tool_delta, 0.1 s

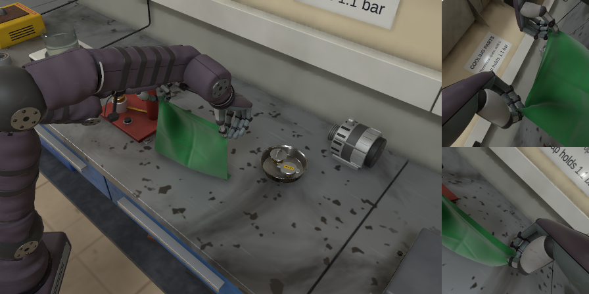R 14 640 747, -3 100 -2, 54 4 84, 0, tips 16 36 140, 21 48 142, 4 43 141, -13 43 136, -28 45 121. L -171 639 904, 34 78 53, -86 49 -16, 0, tips 14 -34 140, 21 -45 142, 4 -45 141, -13 -43 136, -27 -44 121. Camera 856, 0 68 73, 100 0 0

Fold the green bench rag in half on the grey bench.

R488549466505499505500t501512496i498490496m500497499 L468445504510494490501t502486496i498509496m501504497l500499500
